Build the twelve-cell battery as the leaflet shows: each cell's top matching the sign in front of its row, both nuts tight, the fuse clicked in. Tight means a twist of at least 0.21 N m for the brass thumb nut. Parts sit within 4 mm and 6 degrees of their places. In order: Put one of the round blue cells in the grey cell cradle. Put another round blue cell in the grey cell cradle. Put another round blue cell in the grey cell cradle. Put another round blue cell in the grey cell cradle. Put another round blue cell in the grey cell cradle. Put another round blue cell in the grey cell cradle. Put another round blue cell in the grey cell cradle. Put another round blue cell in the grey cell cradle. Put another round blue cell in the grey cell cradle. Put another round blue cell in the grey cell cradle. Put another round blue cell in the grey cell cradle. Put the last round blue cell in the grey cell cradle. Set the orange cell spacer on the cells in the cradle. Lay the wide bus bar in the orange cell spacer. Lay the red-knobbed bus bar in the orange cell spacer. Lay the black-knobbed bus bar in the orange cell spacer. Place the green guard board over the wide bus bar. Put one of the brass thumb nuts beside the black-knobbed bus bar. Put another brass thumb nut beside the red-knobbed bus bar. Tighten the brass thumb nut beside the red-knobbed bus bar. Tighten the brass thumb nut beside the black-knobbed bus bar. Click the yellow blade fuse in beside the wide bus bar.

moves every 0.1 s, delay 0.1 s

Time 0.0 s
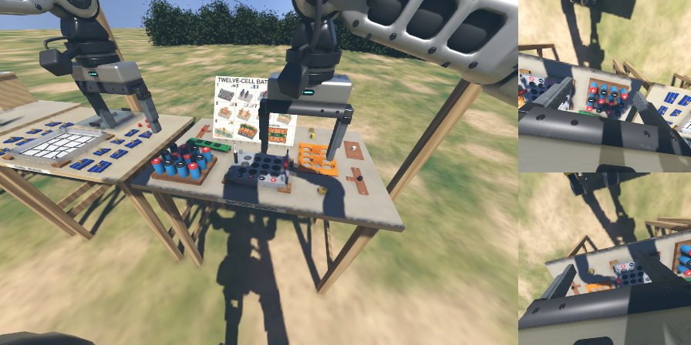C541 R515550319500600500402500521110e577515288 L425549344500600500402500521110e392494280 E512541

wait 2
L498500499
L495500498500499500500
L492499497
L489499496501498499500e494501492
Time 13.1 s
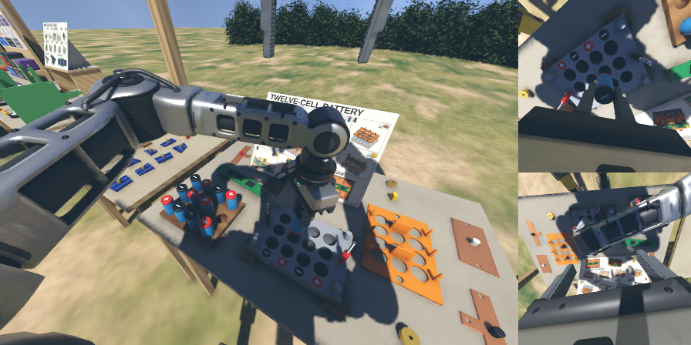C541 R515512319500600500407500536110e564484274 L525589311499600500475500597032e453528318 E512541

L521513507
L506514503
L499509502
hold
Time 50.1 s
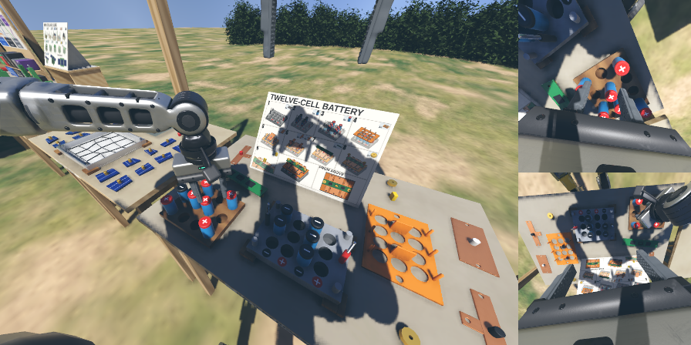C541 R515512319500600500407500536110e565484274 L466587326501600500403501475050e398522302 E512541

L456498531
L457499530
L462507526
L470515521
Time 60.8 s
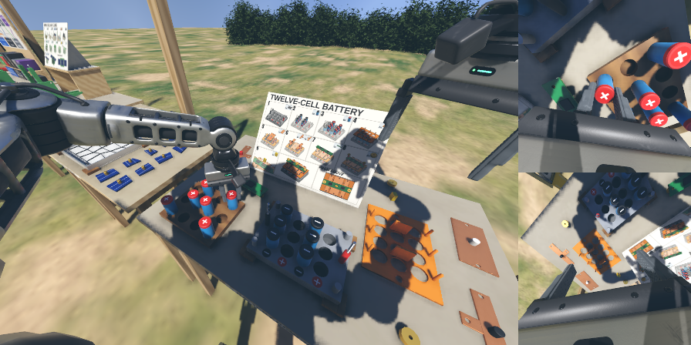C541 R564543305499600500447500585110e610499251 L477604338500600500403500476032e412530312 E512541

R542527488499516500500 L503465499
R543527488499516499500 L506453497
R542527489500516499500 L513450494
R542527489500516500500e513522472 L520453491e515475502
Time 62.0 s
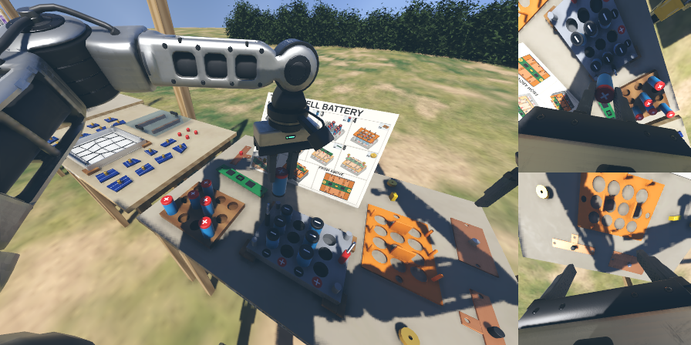C541 R612575292500600500508500600110e626525221 L512569322500600500403500476032e441512315 E512541

L548507478
L546515480
L539527483
L531537486
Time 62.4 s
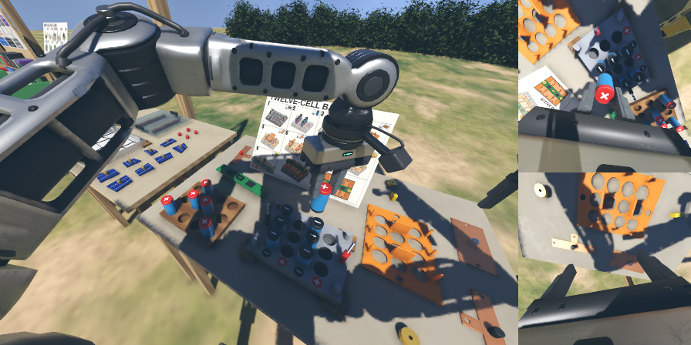C541 R613575292500600500509500600110e626526221 L534573312500600500403500475032e462513313 E512541

L520542491
L510542496e514520499
L504531499
L501519499
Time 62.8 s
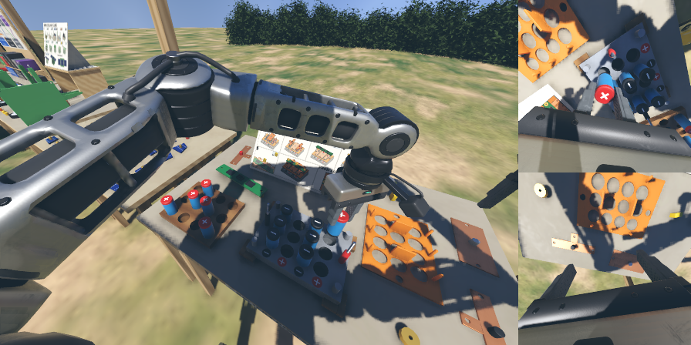C541 R613575292500600500509500600110e626526221 L544590308500600500403500475032e473522311 E512541

L500508500
L499502500
hold
hold
hold
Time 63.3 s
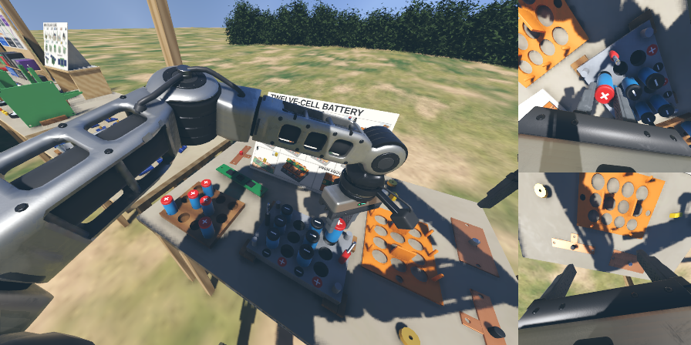C541 R613575292500600500509500600110e626526221 L544595308500600500403500476032e473525311 E512541

L500504501
L500509501
L500513500
L500514500
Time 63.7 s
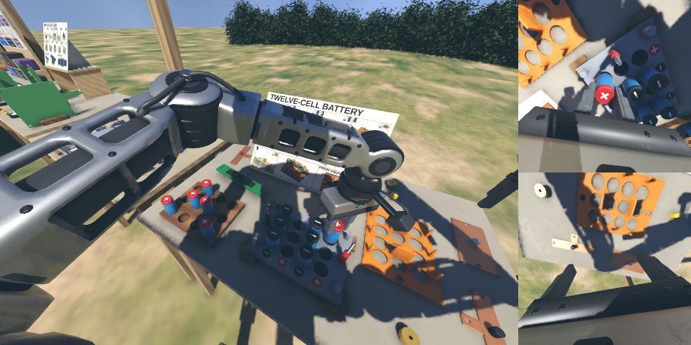C541 R613575292500600500509500600110e626526221 L544598308500600500403500476032e473526312 E512541

L500513500
L500510500
hold
L500501500
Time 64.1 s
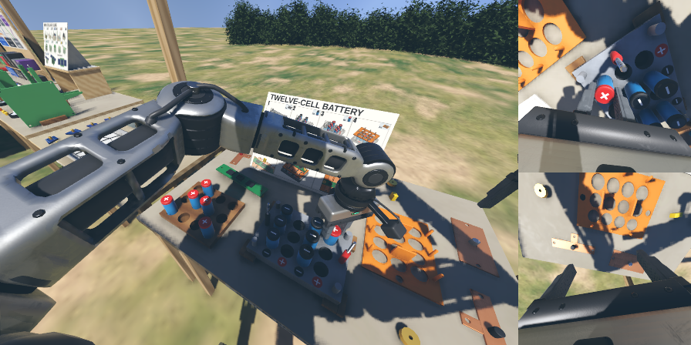C541 R613575292500600500509500600110e626526221 L544603308500600500403500476032e474529312 E512541

hold
hold
L500500500
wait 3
L500500500500500500518
hold
hold
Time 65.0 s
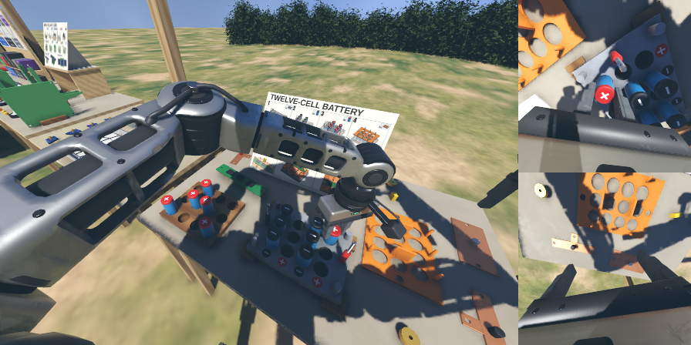C541 R613575292500600500509500600110e626526221 L544603308500600500403500476046e474529312 E512541

hold
L500497500
L500489500
L498478500
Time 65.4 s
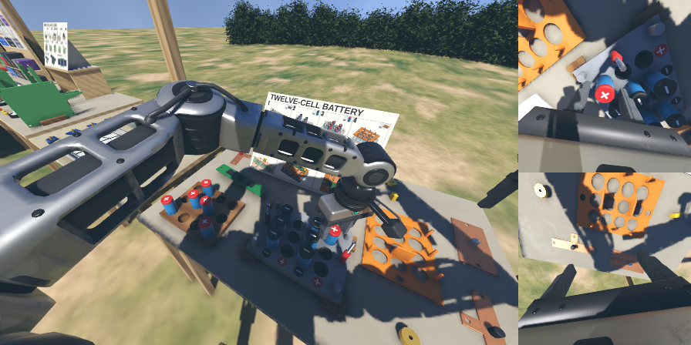C541 R613575292500600500509500600110e626526221 L544602308500600500403500476050e474529312 E512541

L492465501
L481460502
L465471502e464479508
L453484503e454484509
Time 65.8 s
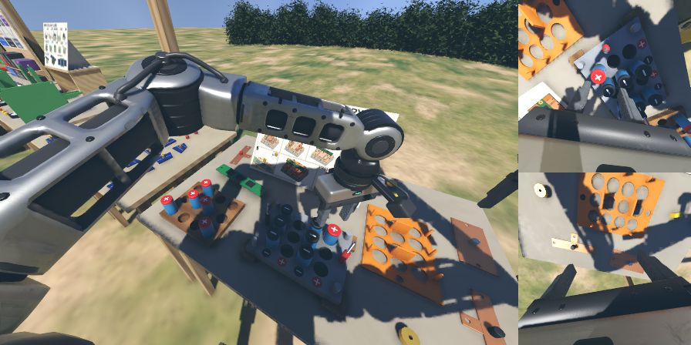C541 R613575292500600500509500600110e626526221 L538587309501600500403501476050e468522313 E512541

L447492504e450489507
L445496504e448494504
L445498504e447496500
L445498504
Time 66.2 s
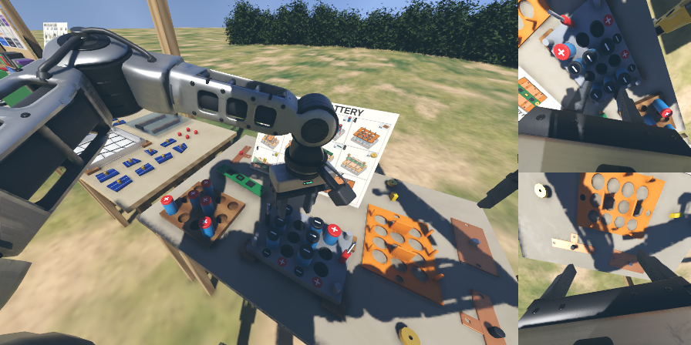C541 R613575292500600500509500600110e626526221 L514584310501600500403501476050e446516316 E512541

L445497504
L445498504
L445498504
L445498504e448501477
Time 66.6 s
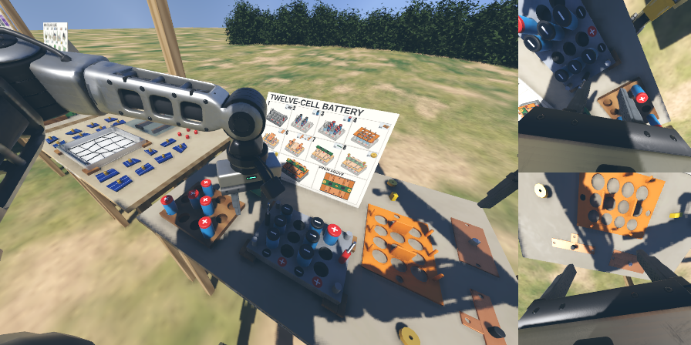C541 R613575292500600500509500600110e626526221 L490583312501600500403501476050e421516313 E512541

L445500504
L450506504499499501500
L462520503
L475529502
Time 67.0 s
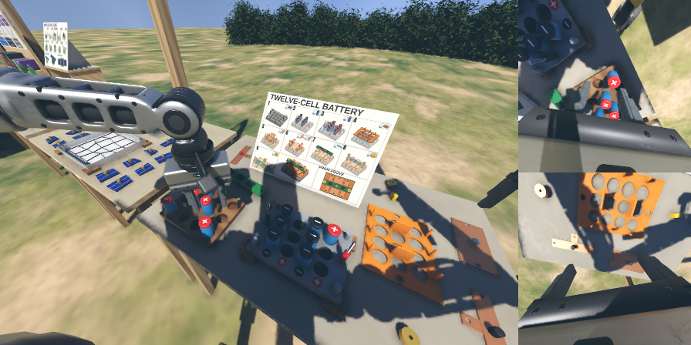C541 R613575292500600500509500600110e626526221 L468584314501600500403501475050e399519301 E512541

L488524501
L497515500
L500507500
hold
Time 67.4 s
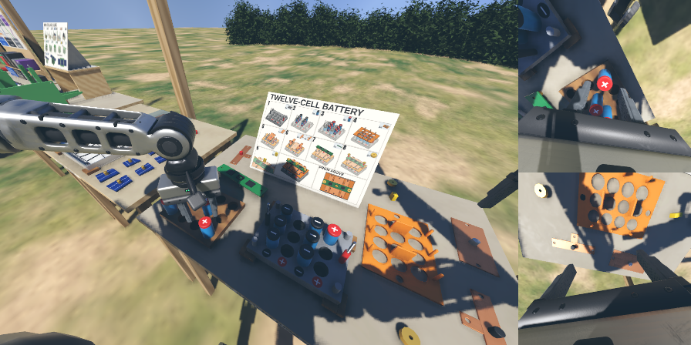C541 R613575292500600500509500600110e626526221 L463593314500600499403500475050e394525298 E512541

hold
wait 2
L500505500
L500512500
L499520500
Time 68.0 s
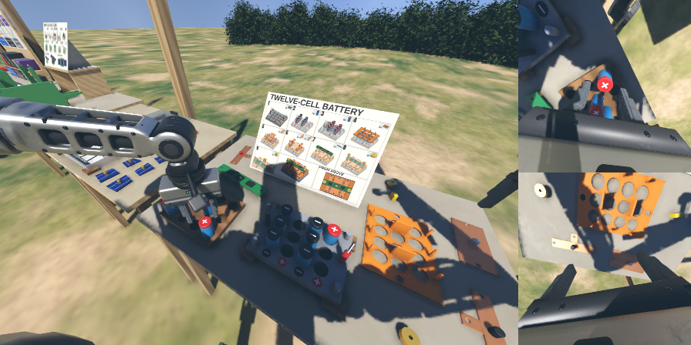C541 R613575292500600500509500600110e626526221 L463595314500600499403500475050e394525299 E512541

L499523500
L499519500
L500512500501500500500e502502502
L500506500e501498501
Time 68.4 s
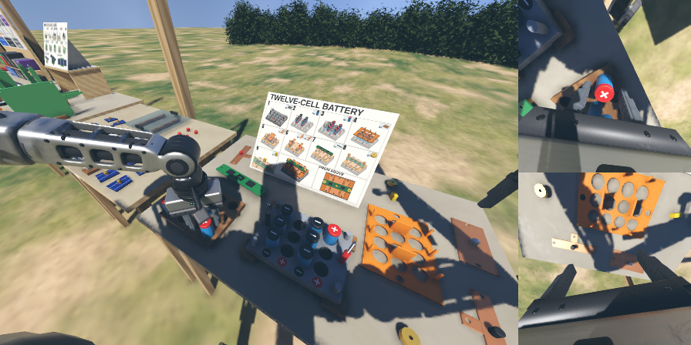C541 R613575292500600500509500600110e626526221 L463604314500600499403500475050e395529300 E512541

hold
hold
L500499500500501500471
hold
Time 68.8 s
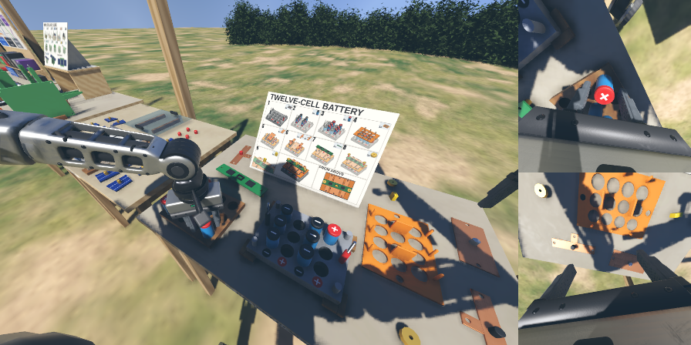C541 R613575292500600500509500600110e626526221 L463604314500600500403500475050e395528300 E512541

L500500500
hold
L500499500
L500493500
L501483500
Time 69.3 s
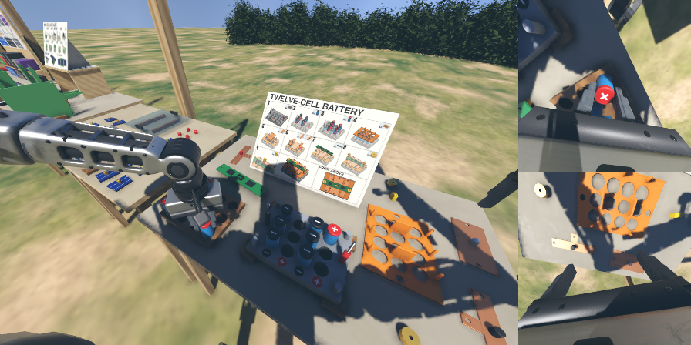C541 R613575292500600500509500600110e626526221 L463604314500600500403500476032e395528300 E512541

L505470499
L511460498
L523462495
L535471493
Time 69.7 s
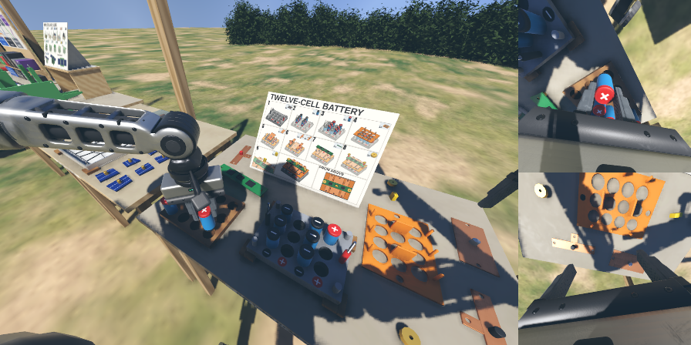C541 R613575292500600500509500600110e626526221 L466590314500600501403500475032e395524300 E512541

L544482492e541482523
L548491491e547485523
L549495490e549489520
L549496490
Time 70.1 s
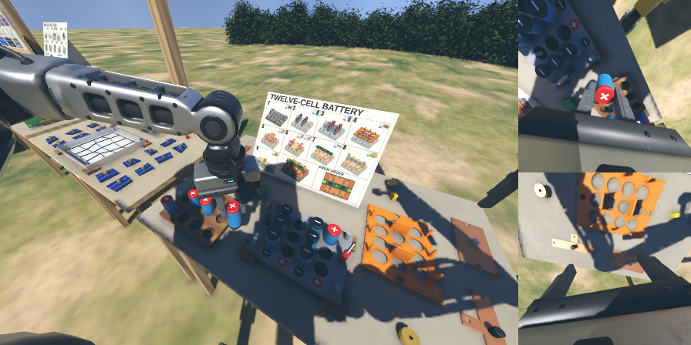C541 R613575292500600500509500600110e626526221 L486583310499600500403499476032e412516309 E512541

L549496490
L550496490
L549496489
L549495490
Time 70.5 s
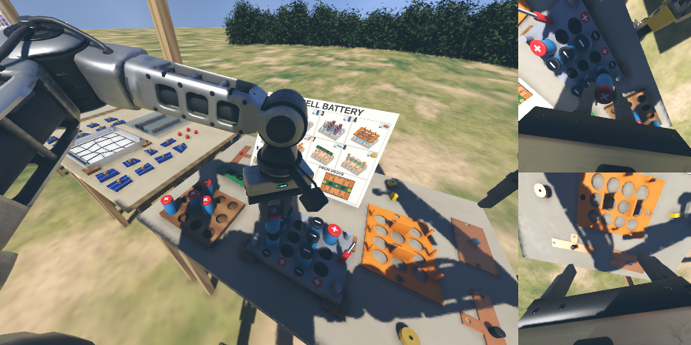C541 R613575292500600500509500600110e626526221 L505581306499600500403499475032e435514315 E512541

L549495490e549497497
L549497490e549499494
L545506491e545505493
L539516493e539511493
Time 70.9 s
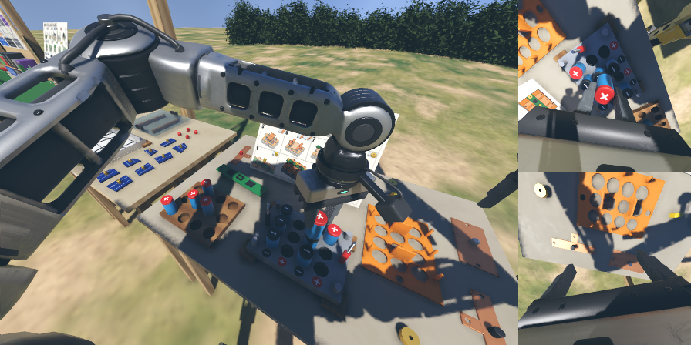C541 R613575292500600500509500600110e626526221 L530580300499600500403500475032e457514314 E512541

L523528496e525516496
L508534499e512518500
L501528501e503514502
L499517501
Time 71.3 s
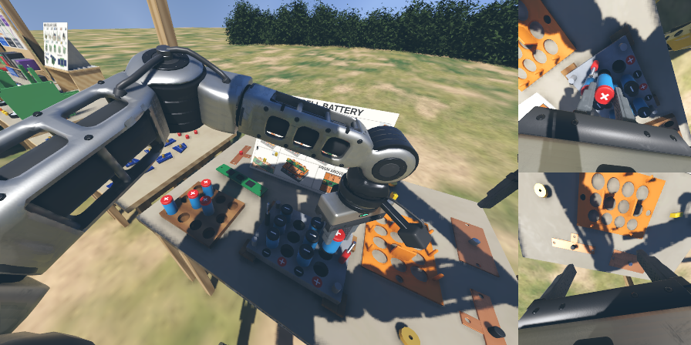C541 R613575292500600500509500600110e626526221 L538591298500600500403500475032e469520312 E512541

L499508500
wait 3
L500499500
hold
hold
L500504500
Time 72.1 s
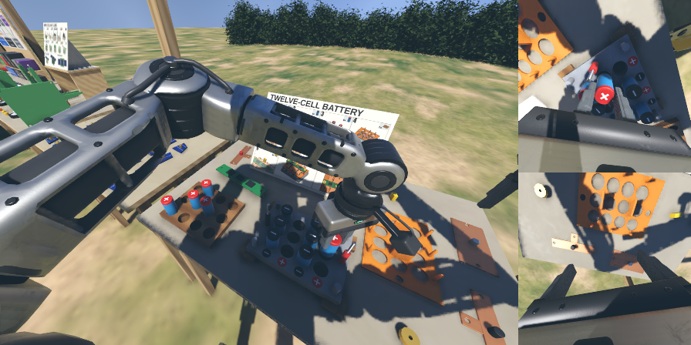C541 R613575292500600500509500600110e626526221 L538596298500600500403500476032e470523313 E512541

L500509500
L501513501
L501514500499499500500
L500513499
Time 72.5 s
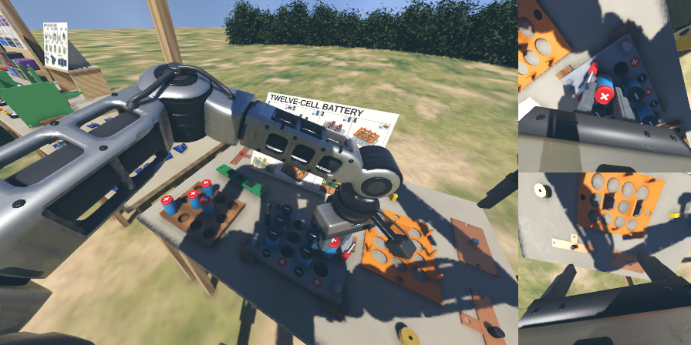C541 R613575292500600500509500600110e626526221 L539599299500600500403500475032e470525313 E512541

L499510500500500500500
hold
L500501500
hold
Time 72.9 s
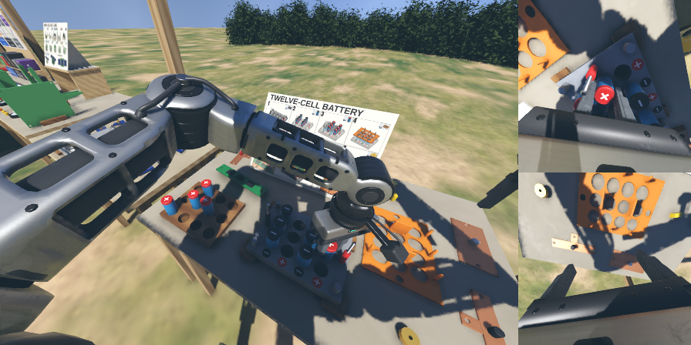C541 R613575292500600500509500600110e626526221 L538604299500600500403500475032e471527313 E512541

hold
L500500500
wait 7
L500500500500500500518
hold
hold
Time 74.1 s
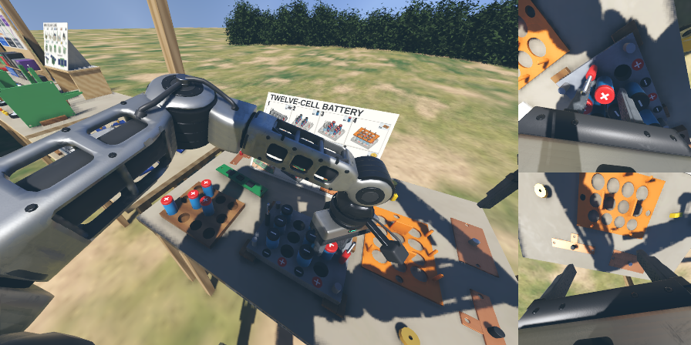C541 R613575292500600500509500600110e626526221 L538604299500600500403500475050e471527313 E512541

hold
L500498500
L500492500
L499483500
L495470502
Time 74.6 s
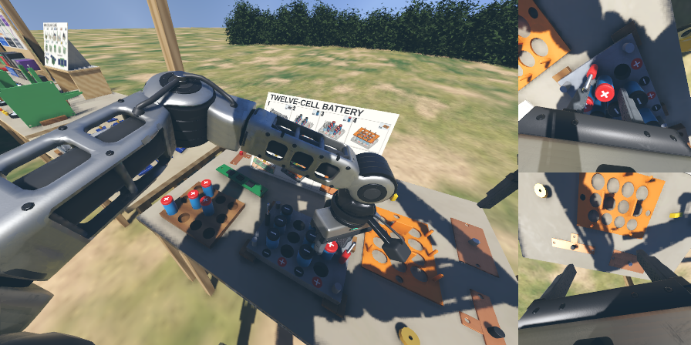C541 R613575292500600500509500600110e626526221 L538601299500600500403500475050e471526313 E512541

L489461505
L475468511
L461480516e460486507
L454489519e454489506
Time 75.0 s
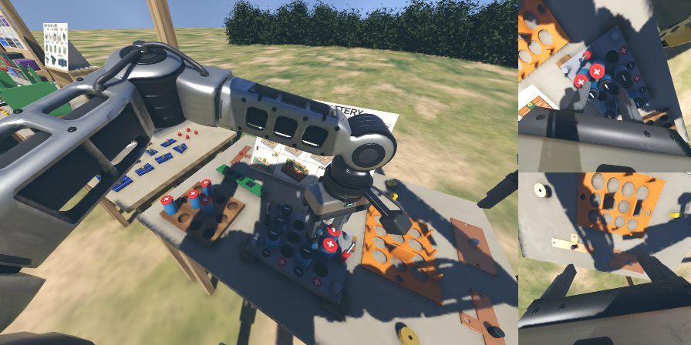C541 R613575292500600500509500600110e626526221 L530587302500600500403500475050e463519314 E512541

L453495520
L453498520
L452498520
L452497520
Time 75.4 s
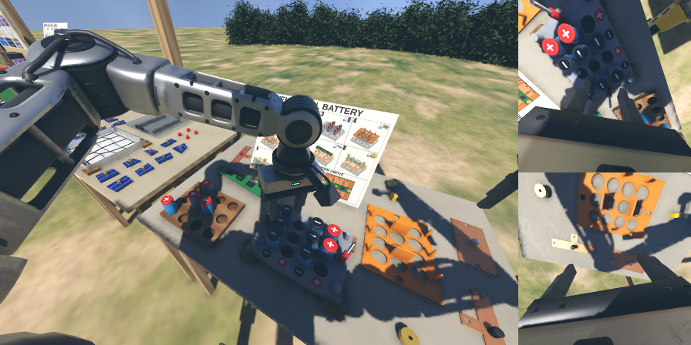C541 R613575292500600500509500600110e626526221 L509585311500600500403500475050e441517316 E512541

L453497520e453498490
L453497520
L453497520
L452498520
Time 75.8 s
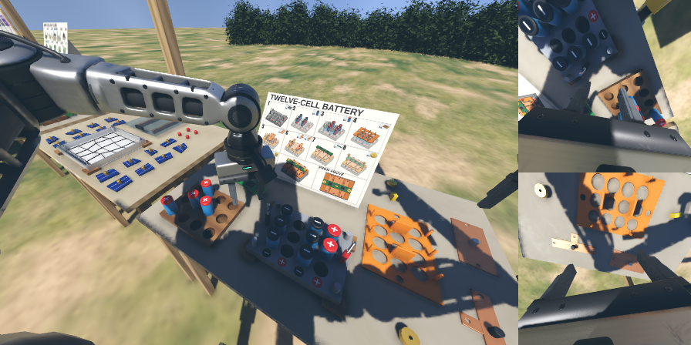C541 R613575292500600500509500600110e626526221 L488583320500600500403500475050e419517312 E512541

L452498520
L453500520
L456505519e471506481
L467518514e480509487
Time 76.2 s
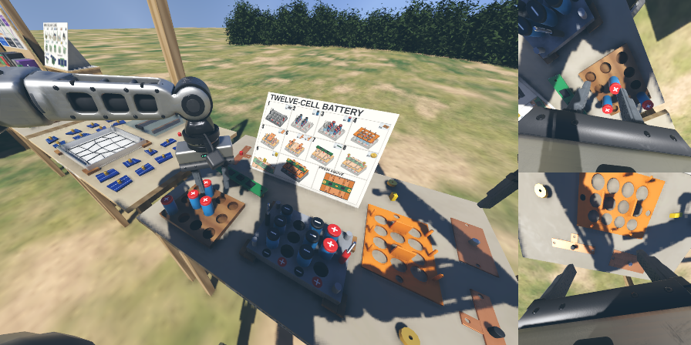C541 R613575292500600500509500600110e626526221 L467583329500600500403500475050e402520304 E512541

L479527509e490510494
L490525505e495509498
L497516502
L500507500
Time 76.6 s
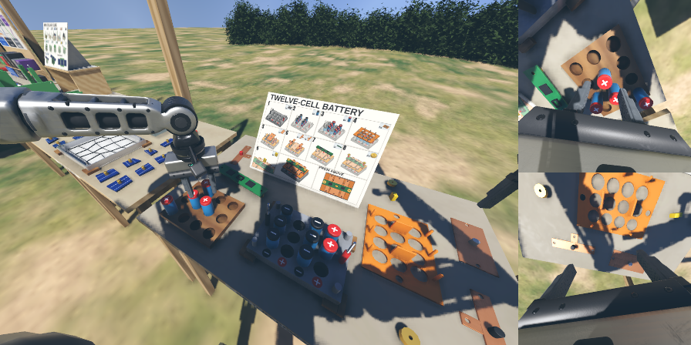C541 R613575292500600500509500600110e626526221 L459593333500600499403500475050e396524300 E512541

hold
hold
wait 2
L500505500
L500512500
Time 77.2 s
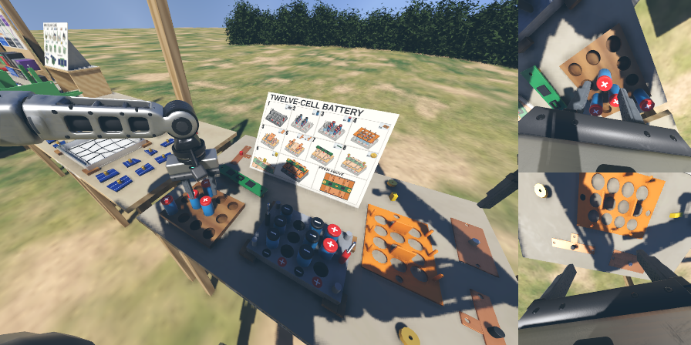C541 R613575292500600500509500600110e626526221 L459594333500600500403500475050e396525300 E512541

L500519500
L500523500
L500519500
L500512500
